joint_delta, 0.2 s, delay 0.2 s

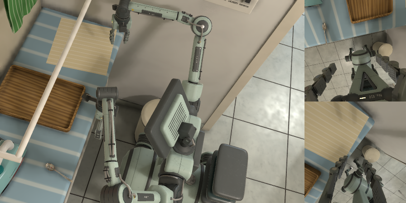R joints -8 134 7 89 -46 87 -110, 471 -454 992, -1 0 -100, -91 -41 0, 50. L joints 143 24 -101 94 139 -99 70, 406 30 1081, 0 0 -100, 0 -100 0, 116. Torso joints 241. Camera 305 618 2393, -4 -49 -87, -96 -23 18

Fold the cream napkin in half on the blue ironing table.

R437498471463503438618500
